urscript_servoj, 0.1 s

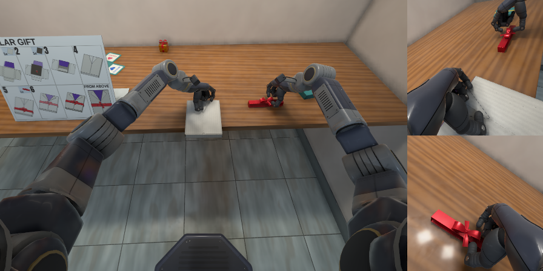R joints 38 64 -58 49 64 -58 -6, 684 -290 19, -3 18 -98, 99 14 0, 20, tips 16 22 106, 17 71 108, 6 44 74, -10 40 66, -21 39 59. L joints 6 69 -61 32 88 -58 -21, 657 -17 16, -24 -29 -93, -77 64 0, 32, tips 15 -15 108, 16 -79 108, 6 -44 74, -10 -41 66, -21 -39 60. Torso joints 508. Base. Head 0 54. Camera 106 -1 559, 59 0 -81, 0 -100 0
servoj([0.6554, 1.1218, -1.0200, 0.8528, 1.1183, -1.0151, -0.1026]) # right
rq_move(202) # right
set_thumb([0.016, 0.022, 0.106]) # right
set_index([0.017, 0.071, 0.108]) # right
set_middle([0.006, 0.044, 0.074]) # right
set_ring([-0.010, 0.040, 0.066]) # right
set_little([-0.021, 0.039, 0.059]) # right
servoj([0.0984, 1.2006, -1.0573, 0.5632, 1.5362, -1.0100, -0.3655]) # left
rq_move(171) # left
set_thumb([0.015, -0.015, 0.108]) # left
set_index([0.016, -0.079, 0.108]) # left
set_middle([0.006, -0.044, 0.074]) # left
set_ring([-0.010, -0.041, 0.066]) # left
set_little([-0.021, -0.039, 0.060]) # left
set_torso([0.508])
set_base([0.000, 0.000, 0.0000])
set_head([-0.0025, 0.9404])

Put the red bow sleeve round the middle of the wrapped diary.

servoj([0.6542, 1.1203, -1.0193, 0.8485, 1.1180, -1.0107, -0.1060]) # right
rq_move(205) # right
set_index([0.017, 0.069, 0.107]) # right
set_ring([-0.010, 0.040, 0.067]) # right
set_little([-0.021, 0.039, 0.060]) # right
servoj([0.0939, 1.1920, -1.0568, 0.5544, 1.5369, -1.0031, -0.3738]) # left
rq_move(170) # left
set_thumb([0.014, -0.015, 0.109]) # left
set_index([0.015, -0.081, 0.110]) # left
set_middle([0.006, -0.044, 0.073]) # left
set_little([-0.022, -0.039, 0.060]) # left
set_base([0.000, 0.000, -0.0001])
